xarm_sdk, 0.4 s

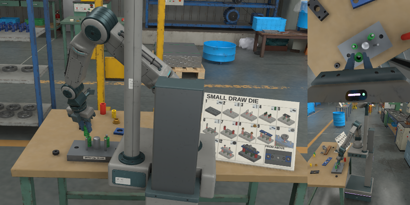R 238 419 136, 33 -10 -94, -31 -95 0, 24. Base. Camera -1068 -55 809, 92 13 -37, 15 -99 3
arm.set_servo_cartesian([237.8, 418.5, 136.1, -179.8, -20.1, -17.9])
arm.set_gripper_position(185)
base.move(0.0, 0.0, 0.0)

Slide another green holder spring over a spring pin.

arm.set_servo_cartesian([236.1, 420.9, 122.1, -179.8, -20.1, -17.9])
arm.set_gripper_position(1)
base.move(0.1, 0.0, 0.0)
